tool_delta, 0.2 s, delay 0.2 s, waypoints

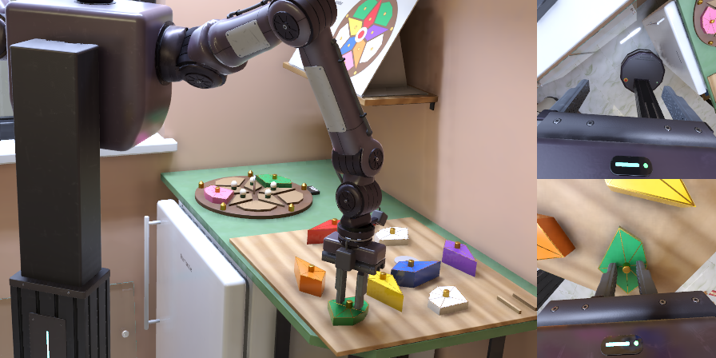R 191 712 1426, 0 100 -1, 84 -1 -54, 28. L -457 339 2001, 0 100 0, 96 0 -27, 110. Base. Camera 755, 2 32 95, 100 -5 0

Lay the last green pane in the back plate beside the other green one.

R499501503501500498472 L500499500500500500500 B500500501
